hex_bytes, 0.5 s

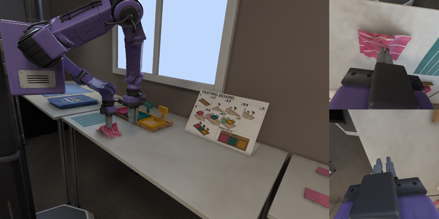R -133 320 851, 0 100 0, 67 0 74, 15. L -298 427 1005, 0 100 0, -69 0 72, 3. Base. Camera 473, 2 29 96, 100 -8 0

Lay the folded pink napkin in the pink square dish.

800800800800800800D6B7F67F67A3800800800F7E800800800
